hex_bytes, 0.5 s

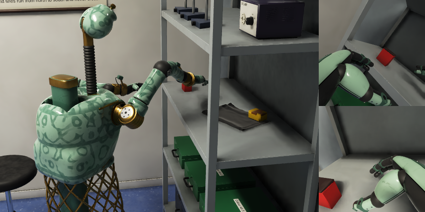R 170 589 1936, -9 57 82, 99 -6 15, 64, tips 12 1 105, 18 77 105, 3 78 105. L -61 629 1962, 93 17 -32, -32 0 -95, 69, tips 12 2 105, 17 -80 106, 3 -80 105. Camera 665, 0 34 94, 100 1 0

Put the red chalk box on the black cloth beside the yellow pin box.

93A6E09DE7F2A9F8D836F8008008008008008008008008007FD7FA7FD80080080022F800800800800800800800800800
